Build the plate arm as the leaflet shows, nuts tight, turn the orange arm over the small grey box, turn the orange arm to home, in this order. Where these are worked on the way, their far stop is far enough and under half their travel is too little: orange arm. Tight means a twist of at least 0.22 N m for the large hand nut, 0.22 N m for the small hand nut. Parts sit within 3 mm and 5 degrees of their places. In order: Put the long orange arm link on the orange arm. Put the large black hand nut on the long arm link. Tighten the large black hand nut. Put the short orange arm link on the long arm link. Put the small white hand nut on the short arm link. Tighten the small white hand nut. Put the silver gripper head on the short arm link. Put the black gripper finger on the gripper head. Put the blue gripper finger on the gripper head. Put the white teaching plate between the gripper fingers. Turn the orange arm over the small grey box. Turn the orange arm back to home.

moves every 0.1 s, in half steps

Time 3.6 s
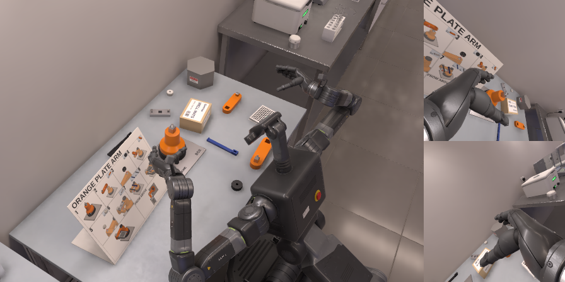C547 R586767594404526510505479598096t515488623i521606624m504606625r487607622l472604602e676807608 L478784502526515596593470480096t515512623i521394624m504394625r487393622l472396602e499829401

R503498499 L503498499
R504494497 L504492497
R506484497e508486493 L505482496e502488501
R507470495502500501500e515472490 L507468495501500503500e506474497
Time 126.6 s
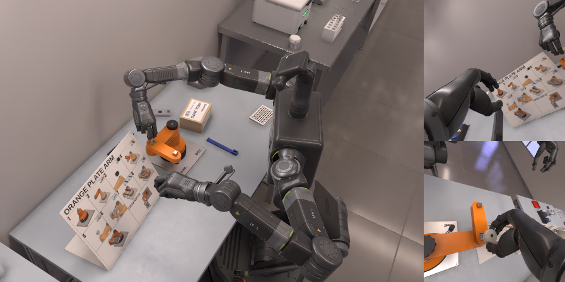C547 R457793530501600501540500409025t514522624i524564625m505560625r490543556l478542550e514752580 L480761439451585521578553467030t515476624i524431626m506431625r490460566l478460559e587752382

Rt502519495i498488496m501494497
hold
hold
hold
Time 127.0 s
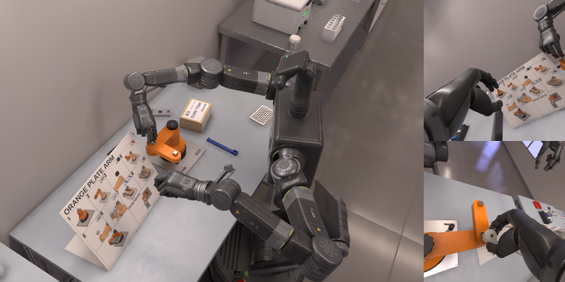C547 R457795530501600500541500409025t514522624i524564625m506560625r490543556l478542550e513753579 L480760440451585521578553466030t515476624i524431626m506431625r490460566l478460559e587752382

hold
hold
R503498504
hold
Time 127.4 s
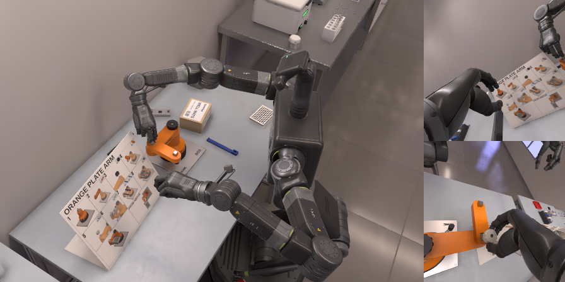C547 R457795530501600500541500409025t514522624i524564625m507560625r490543556l478542550e513753579 L480760439451585521578553467030t515476624i524431626m506431625r490460566l478460559e587752382

R503496504
hold
hold
hold
R505506498
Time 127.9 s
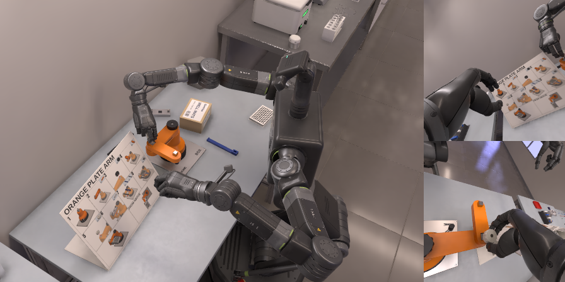C547 R457795530501600500541500409025t514522624i524564625m507560625r490543556l478542550e513753579 L480760439451585521578553467030t515476624i524431626m506431625r490460566l478460559e587752382

R510512494
R507514495
R504508500
R502506501
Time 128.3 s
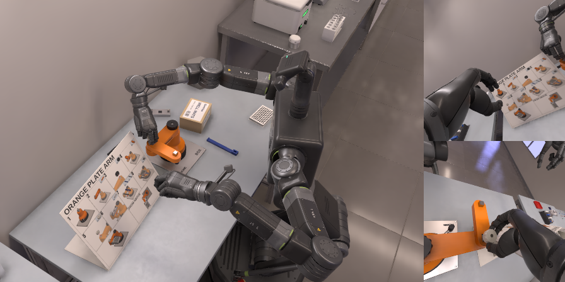C547 R458798529501600501541500409025t514522624i524564625m507560625r490543556l478542550e513755581 L480760439451585521578553467030t515476624i524431626m506431625r490460566l478460559e587752382

R503506499
R502508501t503519496
R503508504
R503508504
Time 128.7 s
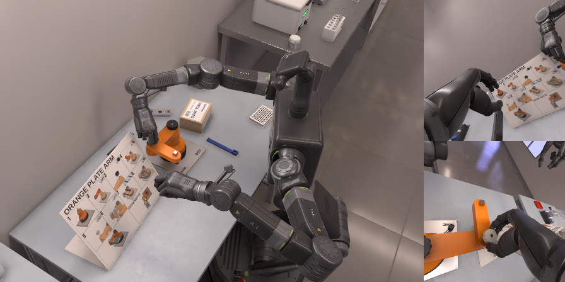C547 R458799529501600500541500409025t514522624i524564625m507560625r490543556l478542550e513755581 L480760439451585521578553467030t515476624i524431626m506431625r490460566l478460559e587752382

R503510504
hold
hold
R501502503t503522494i497486495m499492497
